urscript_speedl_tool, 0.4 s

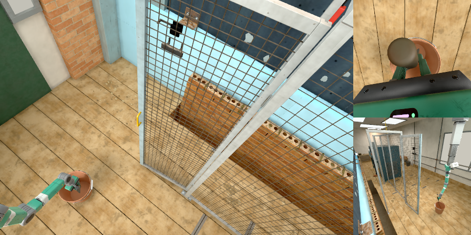R -571 1924 402, 19 98 -7, -35 0 -93, 30. Base. Camera 2349, 12 85 51, 99 -14 0

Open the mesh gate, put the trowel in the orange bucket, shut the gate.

speedl(in_tool([-0.017, 0.002, 0.083, 0.00, 0.00, 0.00]), a=5)
rq_move(255)
set_base([0.000, 0.000, 0.000])
